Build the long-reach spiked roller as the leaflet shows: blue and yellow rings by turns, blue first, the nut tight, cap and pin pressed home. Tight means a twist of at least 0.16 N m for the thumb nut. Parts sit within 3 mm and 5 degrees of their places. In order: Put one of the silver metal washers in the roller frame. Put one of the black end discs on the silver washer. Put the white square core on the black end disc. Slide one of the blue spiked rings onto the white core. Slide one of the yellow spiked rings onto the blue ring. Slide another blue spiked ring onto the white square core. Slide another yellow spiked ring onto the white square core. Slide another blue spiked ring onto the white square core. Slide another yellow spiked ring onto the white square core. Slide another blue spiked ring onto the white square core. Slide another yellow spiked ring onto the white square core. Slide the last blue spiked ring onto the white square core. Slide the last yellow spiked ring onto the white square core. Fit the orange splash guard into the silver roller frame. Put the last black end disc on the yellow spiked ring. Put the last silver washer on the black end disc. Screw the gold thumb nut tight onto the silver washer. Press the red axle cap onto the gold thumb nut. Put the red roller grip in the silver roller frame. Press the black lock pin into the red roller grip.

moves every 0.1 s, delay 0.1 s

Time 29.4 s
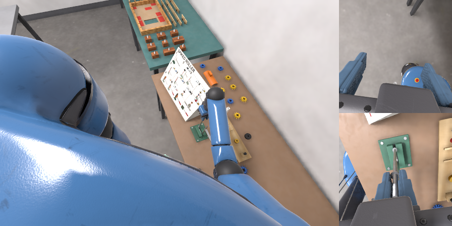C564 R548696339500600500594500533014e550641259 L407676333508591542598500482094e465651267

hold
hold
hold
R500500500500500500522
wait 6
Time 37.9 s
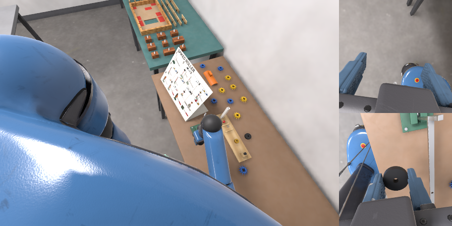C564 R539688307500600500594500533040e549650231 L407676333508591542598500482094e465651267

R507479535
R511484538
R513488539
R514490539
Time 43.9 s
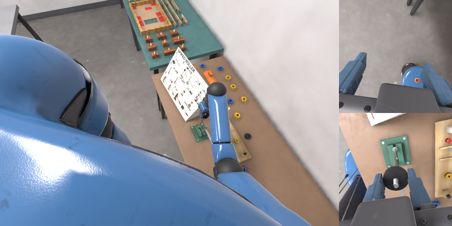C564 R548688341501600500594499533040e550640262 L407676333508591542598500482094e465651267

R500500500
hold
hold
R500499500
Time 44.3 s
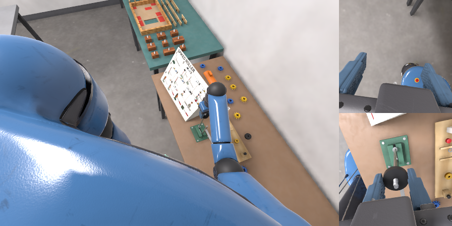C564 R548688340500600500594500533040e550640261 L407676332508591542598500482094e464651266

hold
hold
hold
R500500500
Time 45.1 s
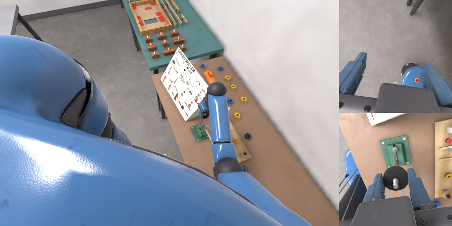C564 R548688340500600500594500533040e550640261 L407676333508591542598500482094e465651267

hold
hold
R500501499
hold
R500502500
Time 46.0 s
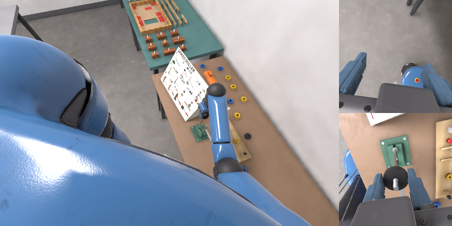C564 R548689340500600500594500533040e550640261 L407676333508591542598500482094e465651267

hold
hold
hold
R500501500
R500503500
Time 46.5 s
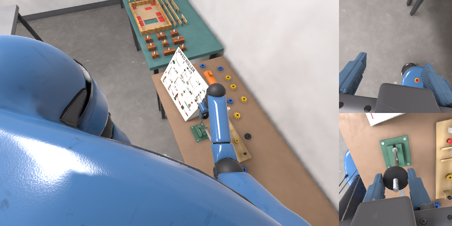C564 R548690340500600500594500533040e550640261 L407676333508591542598500482094e465651267

R500505499
R500505499
R500505500
R500505500
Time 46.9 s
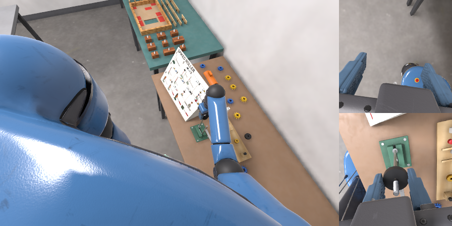C564 R548692340500600500594500533040e550640261 L407676333508591542598500482094e465651267

R500505500
R500505500
R500506499
R500505499
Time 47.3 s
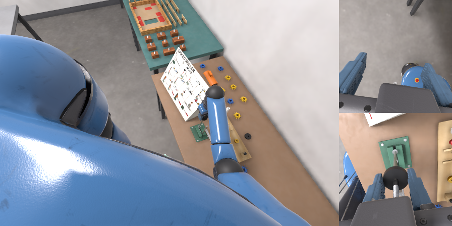C564 R548695340500600500594500533040e550640261 L407676333508591542598500482094e465651267

R500505500
R500506500
R500505500
R500505500
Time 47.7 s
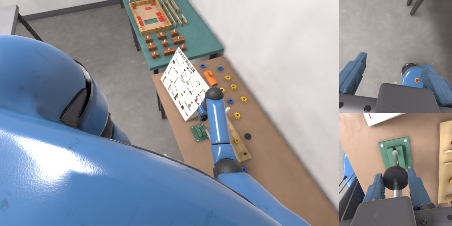C564 R548697340500600500594500533040e550640261 L407676333508591542598500482094e465651267

R500505500
R500505500
R500505499
R500503499
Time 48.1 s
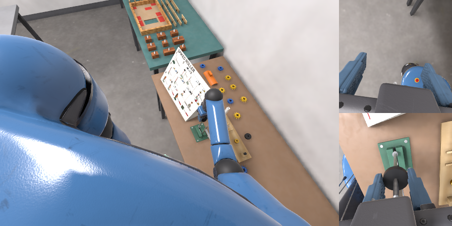C564 R548700340500600500594500533040e550640260 L407676333508591542598500482094e465651267

R500501500
hold
hold
R500499500500500500516
hold
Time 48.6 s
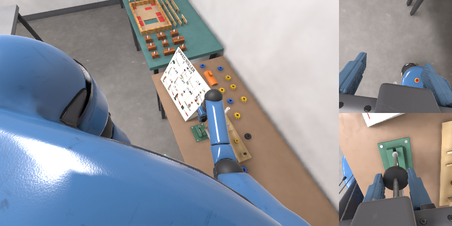C564 R548700340500600500594500533040e550640261 L407676333508591542598500482094e465651267

R500500500
hold
hold
hold
R502491493
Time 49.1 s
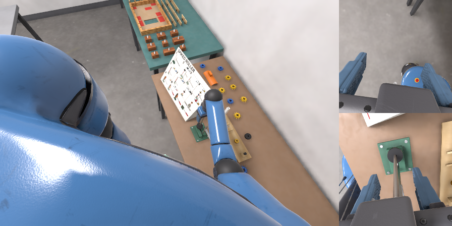C564 R548700340500600500594500533056e550640261 L407676333508591542598500482094e465651267

R505483487
R509478484
R514477485501500500503
R523484492502500501500
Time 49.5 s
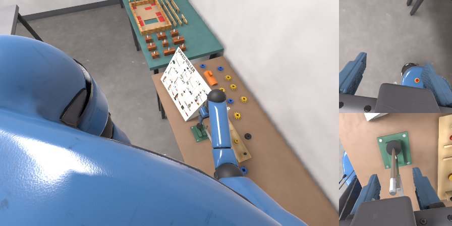C564 R551692335500600500594499533056e551643255 L407676333508591542598500482094e465651267

R531493500503500501495
R536498506504500501500
R538500509504500502493
R537502512504500502494
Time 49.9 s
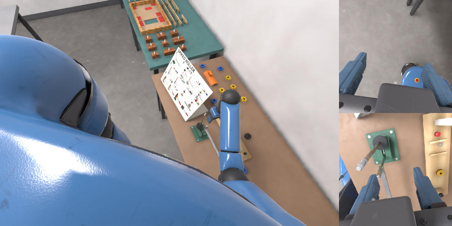C564 R565689335498600506594500533059e557643254 L407676333508591542598500482094e465651267

R534504514505500501500
R529509519506500501500
R524512526506500502494
R521515529506500502500
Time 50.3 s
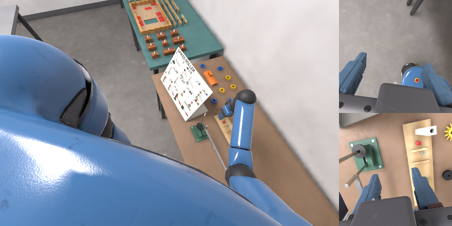C564 R579693343495599513594500533053e563640260 L407676333508591542598500482094e464651267

R520516530506500501500
R518515528505501501500
R516512525505500501500
R512509519504500501500
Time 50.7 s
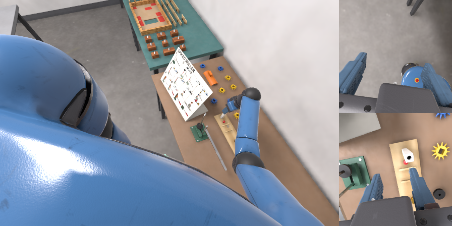C564 R588699356493598521594500533047e568633269 L407676333508591542598500482094e464651267

R509506513503500501500
R504503507502500500503
hold
hold
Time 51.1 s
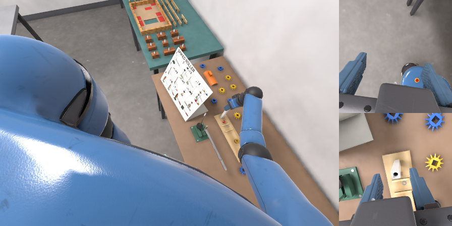C564 R591702361492597524594500533047e570629272 L407676333508591542598500482094e464651267

hold
R500500500500500500495
R500500500
hold
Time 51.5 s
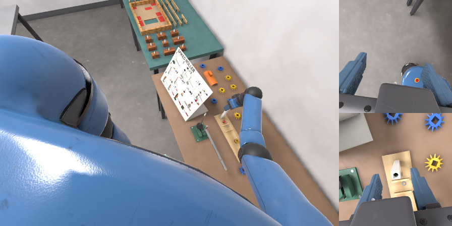C564 R591702361492597524594500533050e570629272 L407676333508591542598500482094e465651267

R500499500500500500505
hold
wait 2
R499503502500500500494
R498507504500499500500
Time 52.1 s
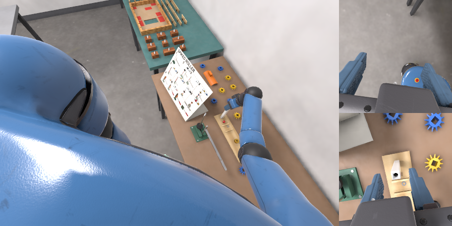C564 R591702361492597524594500533045e571629273 L407676333508591542598500482094e465651267

R498508504
R498507503500499501500
R499504502
R500501500500499500493
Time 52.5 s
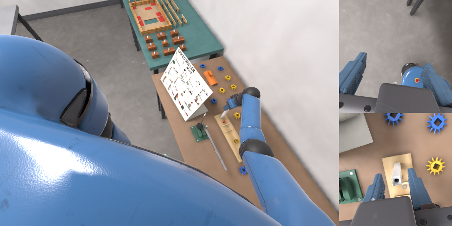C564 R590705363491597524594500534039e571626276 L407676333508591542598500482094e465651267

hold
hold
R500500500
hold
hold
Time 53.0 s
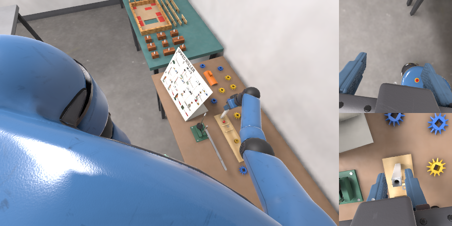C564 R590705363491597524594500535032e571626276 L407676333508591542598500482094e465651267

R500500500 L500500500
R500505500e499506499 L500505500e500505500
R500513500e499515499 L500513500e500513500
R500519500e499521499 L500519500e500520500
R500520500e499522499 L500520500e500521500
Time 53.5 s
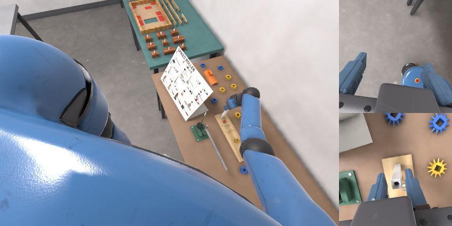C564 R590706363491597524594500535032e571627276 L407676333508591542598500482094e465653267

R500516500e500518499 L500516500e500517500
R500509500 L500508500
R500502500
hold
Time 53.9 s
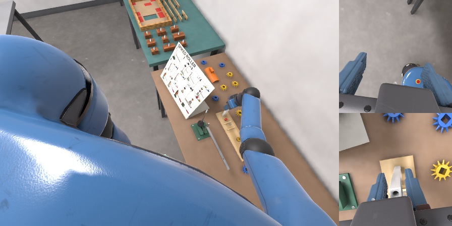C564 R590706363491597524594500535032e571626276 L407676333508591542598500482094e464651267

hold
hold
R500500500500500500492
hold
R501500500
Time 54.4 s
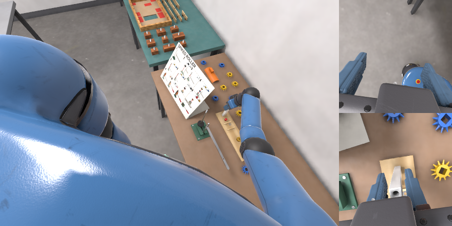C564 R590706363491597524594500535031e571626276 L407676333508591542598500482094e465651267

hold
hold
R500499500500500500493
hold
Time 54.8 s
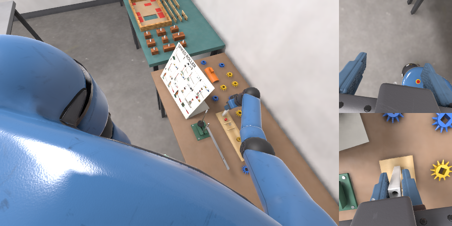C564 R590706363491597524594500535020e571626276 L407676333508591542598500482094e465651267

R500500500500500500493
hold
R500500500500500500493
hold
hold
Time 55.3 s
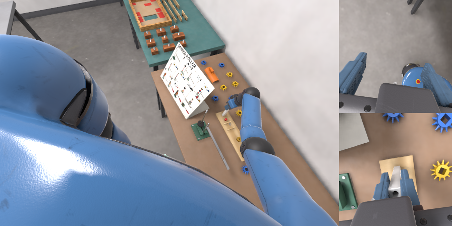C564 R590706363491597524594500535019e572626276 L407676333508591542598500482094e465651267

hold
R499499500
hold
R500498500 L500498500
hold
R500497500 L500497499
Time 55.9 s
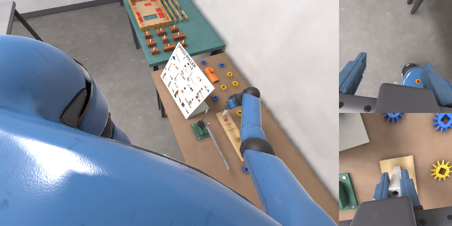C564 R590705363491597524594500535019e571626276 L407676333508591542598500482094e464651267

R500496500e499498499 L500497499e500496500
R500496500 L499496500
R500497499e500495499 L500496500e500495500
R500496499 L500496500
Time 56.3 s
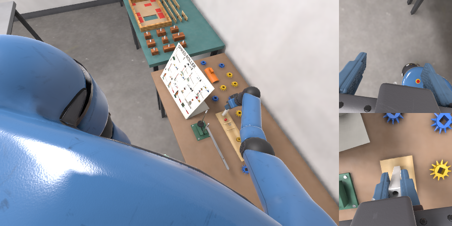C564 R590705363491597524594500535019e571626276 L407675333508591542598500482094e464651267

R500495500e500495499 L500496500e501494500
R500495500 L500495500
R500495500e500494500 L500495500e500494500
R500495500e500494499 L500495500
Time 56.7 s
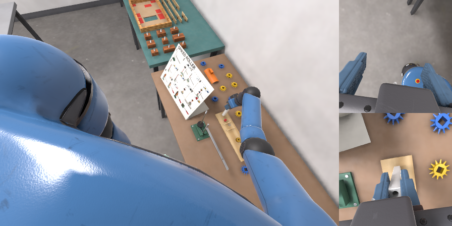C564 R590705363491597524594500535019e571626276 L407675333508591542598500482094e464651267

R500495500e500494499 L500495500e501493500
R500495500 L500495499
R500495500e499495499 L500495499e500494500
R500494500 L500495500
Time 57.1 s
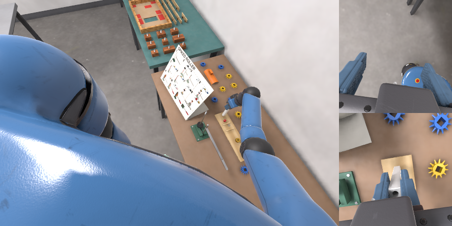C564 R590705363491597524594500535019e571626276 L407675333508591542598500482094e464651267

R500495500e499494499 L500495500e500494500
R500496500e500495499 L500495500
R500495500e500495499 L500495500e500494500
R500495500 L500496500
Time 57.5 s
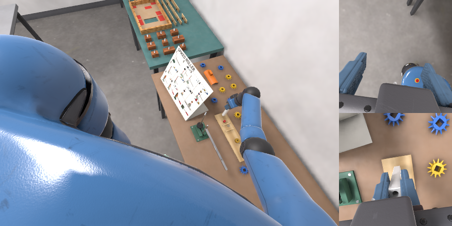C564 R590705363491597524594500535019e571626276 L407675333508591542598500482094e464651267

R500496500e499496499 L500497500e500495500
R500497499 L500497500
R500497500e499497499 L500497499
R500498500 L500497499
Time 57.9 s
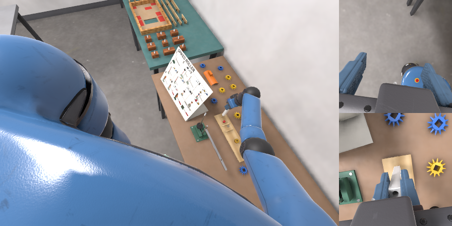C564 R590705363491597524594500535019e571626276 L407675333508591542598500482094e464651267

R500498500e499497499 Le500497500
hold
R500499500 L500499500
hold
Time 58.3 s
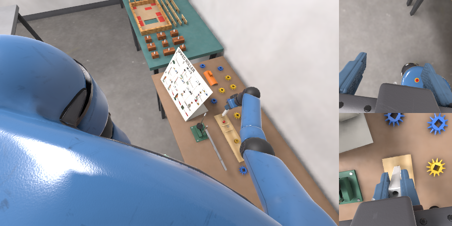C564 R590705363491597524594500535019e571626276 L407676333508591542598500482094e465651267

hold
R500498500
R498489499
R496480497
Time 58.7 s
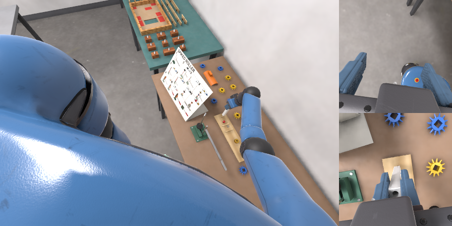C564 R590703363491597524594500535019e571627275 L407675333508591542598500482094e464651267

R495472496
R494465496
R494463496500500500500
R494464496
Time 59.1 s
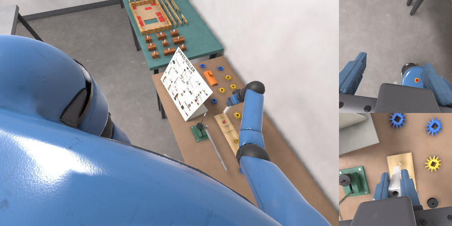C564 R588689361491597525594500535019e569631271 L407675333508591542598500482094e464651267

R494464495
R492465495 L500500500
R488467493
R484470491
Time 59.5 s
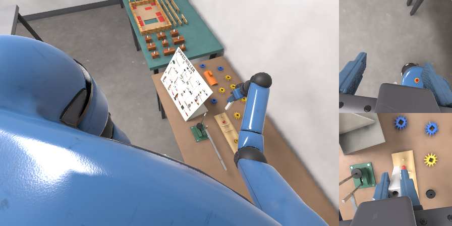C564 R584673359491597525594500535019e567633269 L407675333508591542598500482094e464651267

R479473489
R476475487
R474476487
R474477487
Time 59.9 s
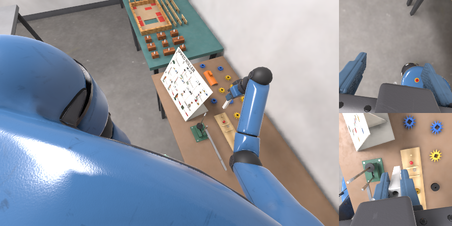C564 R574662353491596525594500535019e563635267 L407675333508591542598500482094e464651267

R473481487
R471485487
R469490487500501500500
R468495487500502500500
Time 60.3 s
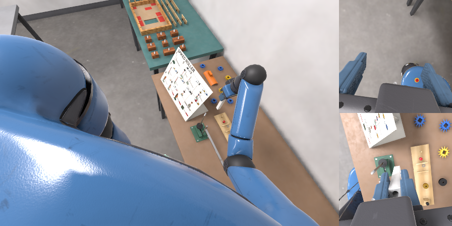C564 R561655347492596525594499534019e557638264 L407675333508591542598500482094e464651267

R469500488
R472503490500501501500
R479504492500502501500
R486503494
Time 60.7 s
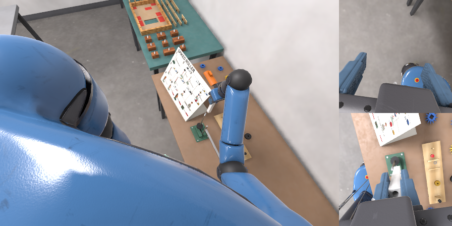C564 R549655343492596525595500532019e552640260 L407675333508591542598500482094e465651267

R493502497
hold
hold
R500499500
hold
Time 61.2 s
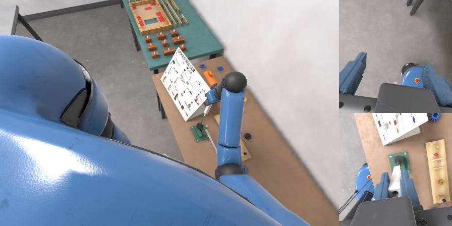C564 R547656342491596525595500532019e552641259 L407675333508591542598500482094e464651267

hold
hold
R500500501499500499500
R501500501
R501501500
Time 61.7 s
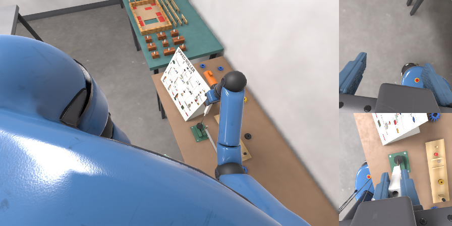C564 R547656342492597524595500532019e551640260 L407675333508591542598500482094e464651267

hold
R500501500
R500501500
R500501500
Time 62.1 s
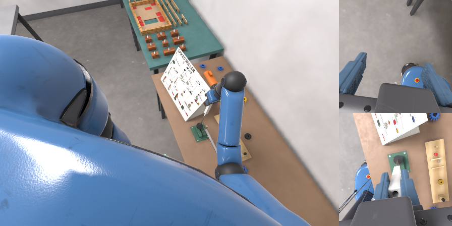C564 R547657342492597524595500532019e551641259 L407675333508591542598500482094e464651267

R500501500
R500501500
R500501500
R500501500
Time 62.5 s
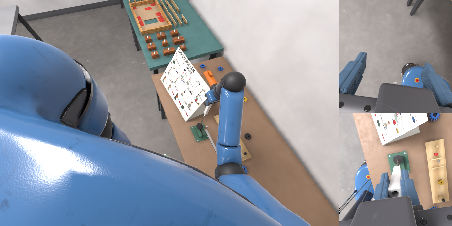C564 R547657342492597524595500532019e552641259 L407675333508591542598500482094e464651267

R500502499
R500502499
R500502500
R500503500
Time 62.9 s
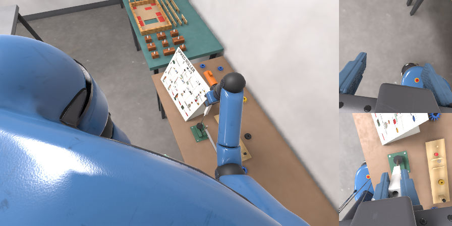C564 R547658342492597524595500532019e552641259 L407675333508591542598500482094e464651267

R500504500
R500504500
R500504500
R500504499
